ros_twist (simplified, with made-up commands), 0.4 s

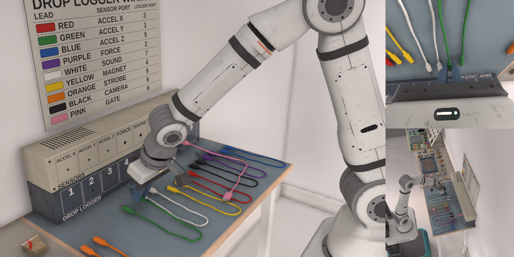R 524 218 853, 42 0 -91, 1 100 0, 10. Camera -14 751 1340, 54 -75 -39, -81 -58 0

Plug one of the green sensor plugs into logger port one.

twist: {linear: {x: 0.032, y: 0.008, z: 0.272}, angular: {x: -0.01, y: -0.31, z: -0.19}}
gripper: {position: 0.000}
